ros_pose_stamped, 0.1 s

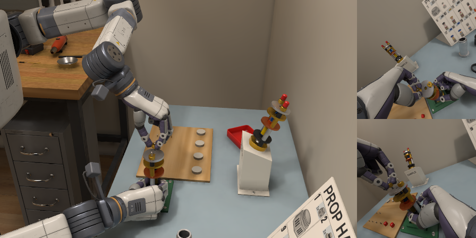R 539 -107 864, 5 93 -36, 99 -1 12, 8, tips 22 30 124, 17 63 125, 6 43 72, -10 40 64, -21 39 58. L 536 -82 970, 2 0 -100, -100 0 -2, 5, tips 15 -38 124, 24 -58 125, 6 -58 125, -10 -43 56, -22 -42 51. Base. Camera 677 -840 1475, -9 86 -50, 99 11 1
right_pose: {position: {x: 0.5392, y: -0.1068, z: 0.8642}, orientation: {x: -0.561, y: -0.603, z: -0.437, w: 0.362}}
right_gripper: {position: 0.0078}
right_thumb: {thumb_x: 0.0217, thumb_y: 0.0302, thumb_z: 0.1239}
right_index: {index_x: 0.0170, index_y: 0.0627, index_z: 0.1249}
right_middle: {middle_x: 0.0058, middle_y: 0.0434, middle_z: 0.0721}
right_ring: {ring_x: -0.0101, ring_y: 0.0401, ring_z: 0.0645}
right_little: {little_x: -0.0211, little_y: 0.0389, little_z: 0.0581}
left_pose: {position: {x: 0.5357, y: -0.0819, z: 0.9696}, orientation: {x: -0.706, y: 0.708, z: -0.009, w: 0.006}}
left_gripper: {position: 0.0053}
left_thumb: {thumb_x: 0.0152, thumb_y: -0.0377, thumb_z: 0.1242}
left_index: {index_x: 0.0237, index_y: -0.0584, index_z: 0.1254}
left_middle: {middle_x: 0.0063, middle_y: -0.0576, middle_z: 0.1254}
left_ring: {ring_x: -0.0104, ring_y: -0.0432, ring_z: 0.0557}
left_little: {little_x: -0.0218, little_y: -0.0415, little_z: 0.0509}
base: {forward: 0.0000, left: 0.0000, turn_left: 0.000}

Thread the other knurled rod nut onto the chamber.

right_pose: {position: {x: 0.5385, y: -0.1064, z: 0.8509}, orientation: {x: -0.566, y: -0.604, z: -0.426, w: 0.364}}
right_gripper: {position: 0.0083}
right_thumb: {thumb_x: 0.0148, thumb_y: 0.0296, thumb_z: 0.1239}
right_index: {index_x: 0.0150, index_y: 0.0634, index_z: 0.1251}
right_middle: {middle_x: 0.0062, middle_y: 0.0434, middle_z: 0.0719}
right_ring: {ring_x: -0.0103, ring_y: 0.0402, ring_z: 0.0643}
right_little: {little_x: -0.0210, little_y: 0.0393, little_z: 0.0576}
left_pose: {position: {x: 0.5378, y: -0.0817, z: 0.9626}, orientation: {x: -0.706, y: 0.708, z: -0.008, w: 0.005}}
left_gripper: {position: 0.0000}
left_thumb: {thumb_x: 0.0162, thumb_y: -0.0503, thumb_z: 0.1200}
left_index: {index_x: 0.0222, index_y: -0.0512, index_z: 0.1230}
left_middle: {middle_x: 0.0061, middle_y: -0.0517, middle_z: 0.1229}
left_ring: {ring_x: -0.0106, ring_y: -0.0436, ring_z: 0.0555}
left_little: {little_x: -0.0214, little_y: -0.0415, little_z: 0.0508}
base: {forward: -0.0001, left: 0.0000, turn_left: 0.000}
